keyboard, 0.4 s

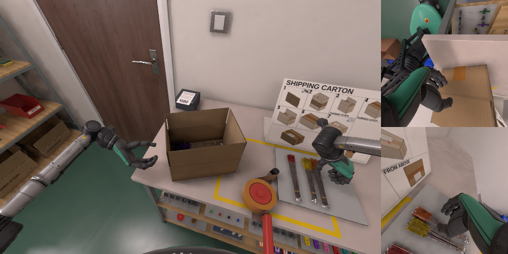R 522 560 299, 4 100 8, 95 -2 -30, 28, tips 15 26 125, 21 68 125, 4 68 126, -13 69 122, -27 71 109. L -143 505 352, 99 3 16, -6 -84 54, 36, tips 15 -21 124, 21 -72 125, 4 -72 125, -12 -73 122, -28 -74 109. Base. Head 0 45. Camera 1433, 0 72 69, 100 0 0

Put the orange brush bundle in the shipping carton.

R> f15 s1 x1 L> x1
